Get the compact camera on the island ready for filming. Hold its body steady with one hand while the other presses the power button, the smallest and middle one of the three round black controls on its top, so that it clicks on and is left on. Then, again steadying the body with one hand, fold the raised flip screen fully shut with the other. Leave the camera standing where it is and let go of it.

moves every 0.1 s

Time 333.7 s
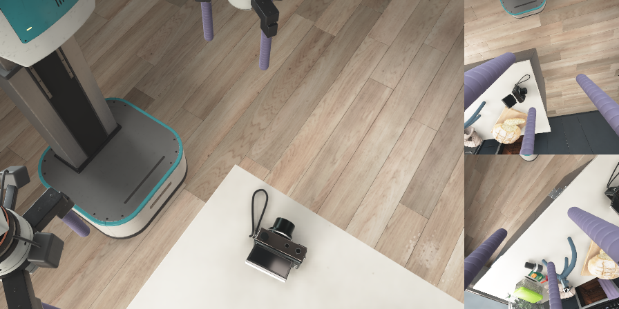C563 R436647282501600501556499583116e343608302 L504644383500600500556500583116e452558465

R500499502500500500485 L500499502500500500494
R502500502 L501501500499501500500
R506501503500499498470 L502504498498502500489
R515504505501497497500 L504510493496504499500
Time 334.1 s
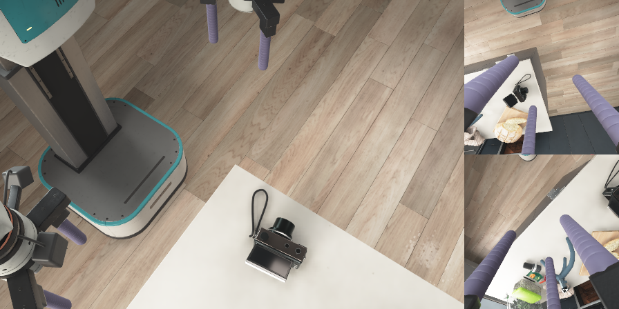C563 R438647283502600501555498583086e344609302 L505645382500600499558501582104e453559465

R523508507501495495484 L507515487493506499494
R534512509501493493500 L511521481490509499500
R543516510502492491484 L514527476488511498494
R548518511502492490500 L515529473487512498500
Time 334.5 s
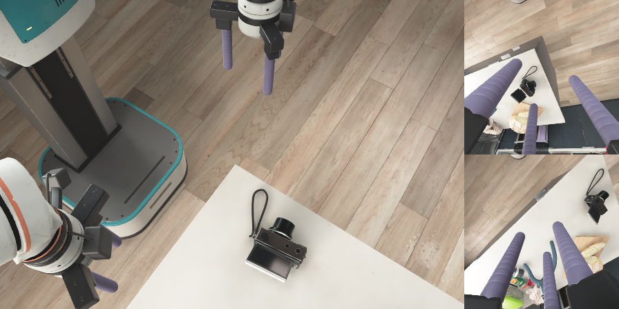C563 R452653286511599504546491588056e351612301 L510655373501599486568510573092e461562465

R547519511502491489484 L516529472486513498494
R547518513503491489500 L516528471485513498500
R547517514503491489484 L514528470485513498494
R547518515502491488500 L512528470485513497500
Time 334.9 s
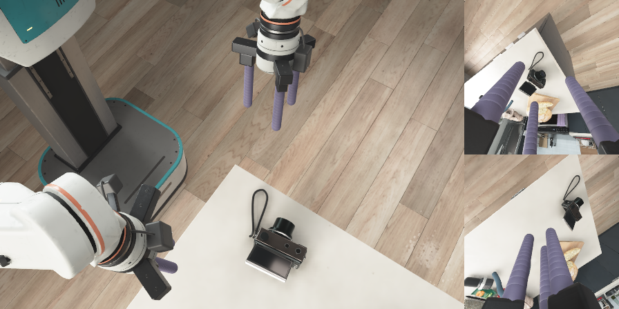C563 R476662291526596512530481593025e362617299 L517669358498593464582522552080e475572464

R547520515502491488484 L512529470485512497494
R546521515502491489500 L512529470485512498500
R545521515502490489500 L512531472485513498500
R545522515503491489500 L511532474485513498500
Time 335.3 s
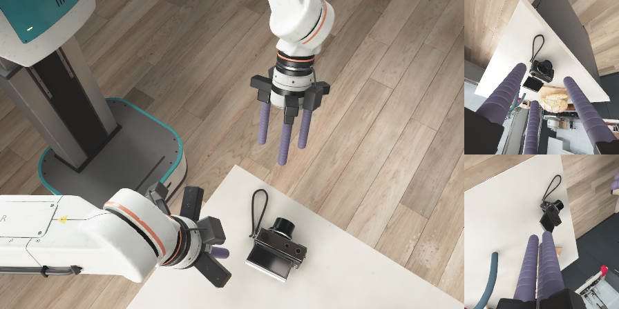C563 R496672297538590520513474596010e373625300 L522683345492584447591528530074e490587464

R544522515503491489500 L510530475485512498500
R541523515502491489500 L508529474485512498500
R539524514502492489500 L506529474486512498500e523557491
R535524512502492489500 L504527475487511498500e514550486
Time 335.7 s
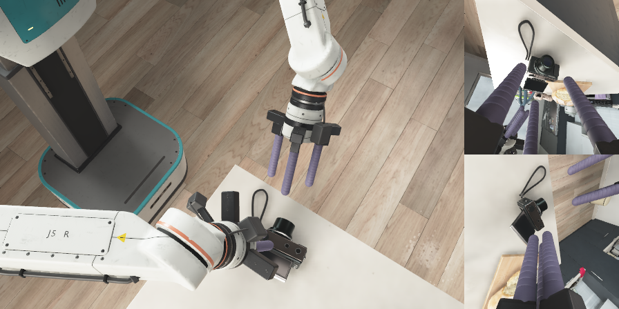C563 R512682303546584528498469595010e385634302 L526695335483574435595530509074e503610462

R529522510502493490500 L501524476488510498500e510549485
R522518508501494492500 L499520480490508499500e507546489
R517514508501496494500 L498514485492506499500
R512511508501497495500 L497509490493505499500
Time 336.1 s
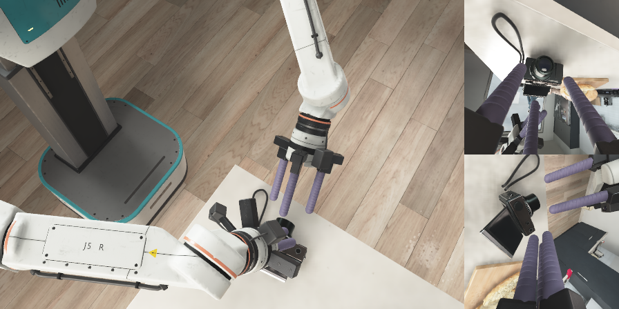C563 R523691306552578535486467593010e393642305 L526705325476565428596528493074e506627457

R506508505500498497500 L497505494
R502503503500499498500 L498502497498501500500
hold
hold
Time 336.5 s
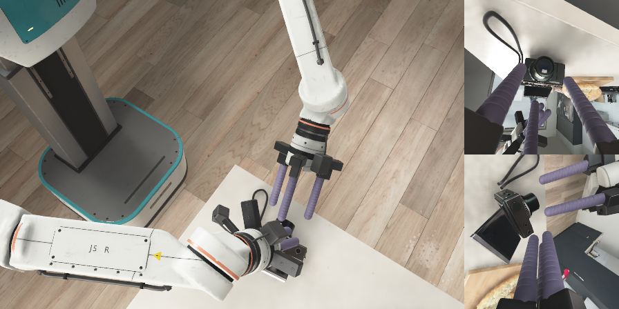C563 R525693307554576536483468593010e394645306 L525706323474562426596527489074e506631456

R499499501
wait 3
R498498503 L498498503
R498497503
hold
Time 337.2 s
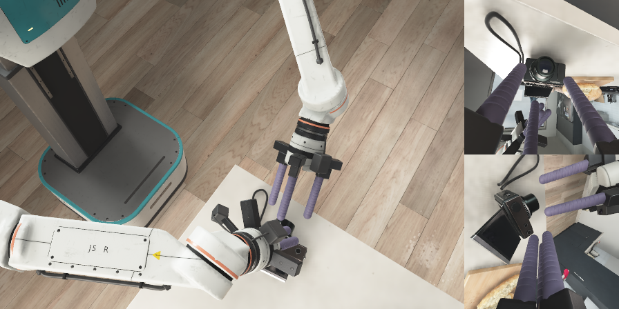C563 R525693308554576536483468593010e393645305 L525706324474562426596527489074e506631457

hold
hold
R501501502 L499502498
R502502503 L498505495
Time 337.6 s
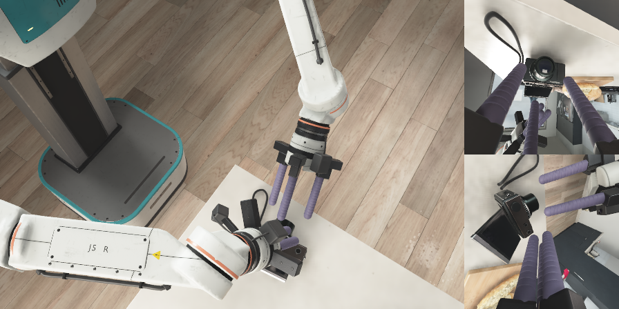C563 R525693308554576536483468593010e394645306 L525707323474562426596527489074e506632456

R502505504 L495508491
R502508504 L493511489499500500500
R503510504 L494510488
R504510503 L495508490
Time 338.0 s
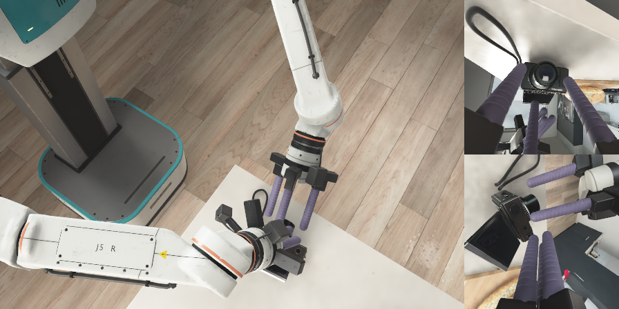C563 R527697309554576537483467593010e395646306 L523712318474561426596527489074e504636451

R504510503 L497504493
R503508504 L497502497500500499472
R501506504 L499500500
R500505502 L499499501
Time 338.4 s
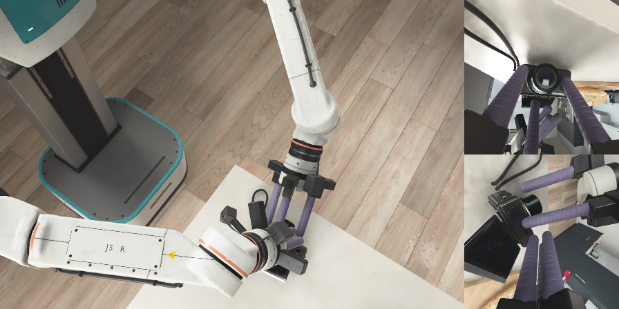C563 R528701310554576537483467593010e397648307 L522713316474562426596527489055e503637449

R500504501
R499502501
R499500501
L499499501499500500493
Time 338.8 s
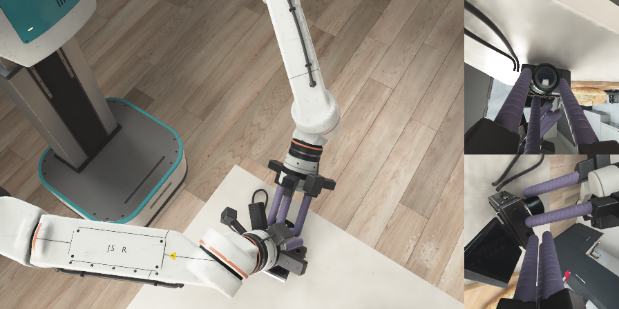C563 R528702310554576536483467593010e397649308 L522713316474562426596526489051e503637449

L499499501499500500504
hold
hold
hold
hold
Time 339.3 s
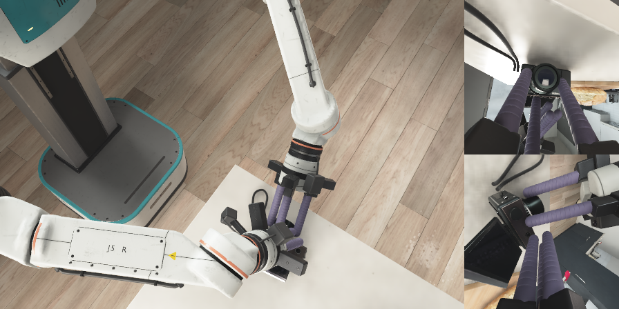C563 R528702310554576536483468593010e397649308 L522713316474561425596526489051e504638449

R499501501
R499504501
R499505501
R499504501
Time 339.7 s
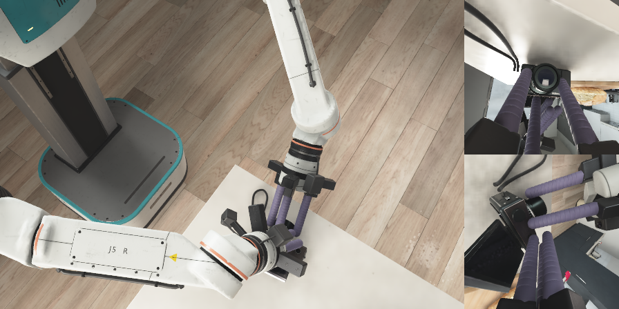C563 R528704310554576536483467593010e397650308 L522713316474561425596526489051e504638449

R499502501
R498501501
hold
R498501501500500501500
hold
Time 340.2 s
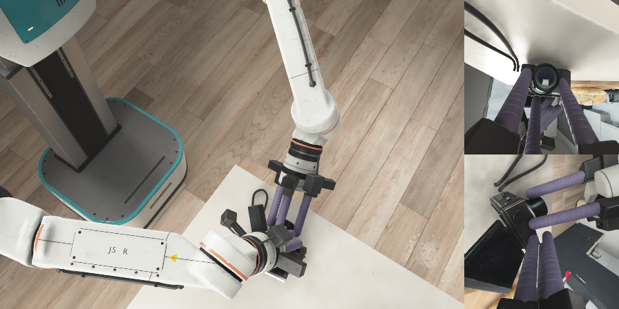C563 R528705310554576537483467593010e397650308 L522713316474561425596526489051e504638449

hold
R498498501
R497494500
R493488498
R488483496
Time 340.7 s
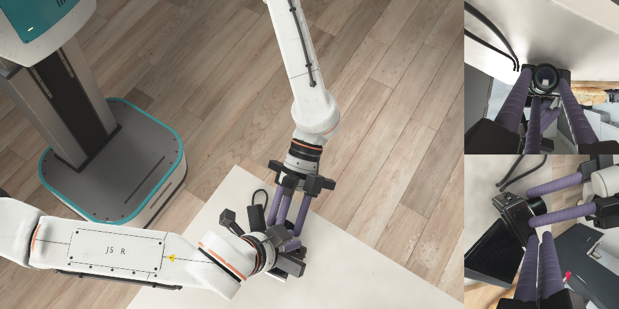C563 R527702309554576536483467593010e396649307 L522713316474561425596527489051e504638449

R484482493 L499499501500500500500
R481484490
R481489489
R484495490
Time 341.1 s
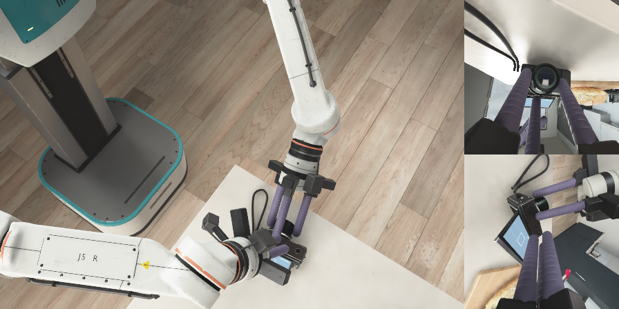C563 R520696304554576536483468593010e389646303 L522713316474561425596526489051e504638449

R489500493
R494502497
R497502499
hold
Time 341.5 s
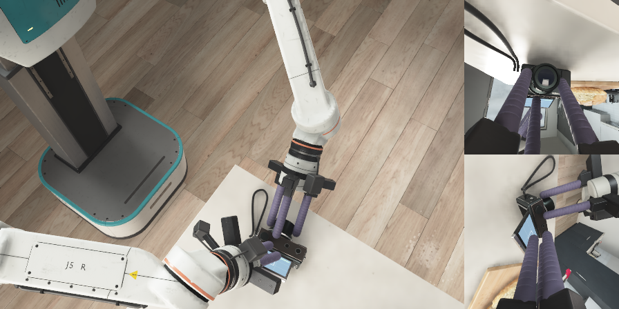C563 R517697302554576536483467593010e386646302 L522713316474561425596527489051e504638449

hold
hold
R498502499
R496505496
R495508493
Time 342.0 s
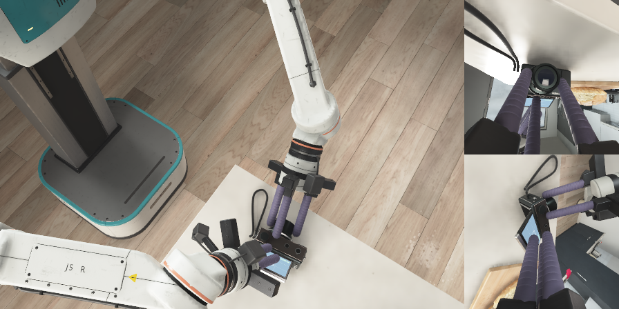C563 R516698301553576537483467593010e386647302 L522713316474561425596526489051e504638449

R494509491
R494512490
R495516492
R496520496
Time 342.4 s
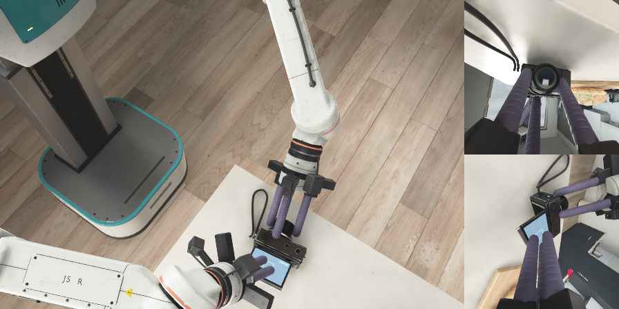C563 R514704296554576537483467593010e385650302 L522713316474561425596526489051e504638449

R498521500
R501518503
R502516506
R502513507
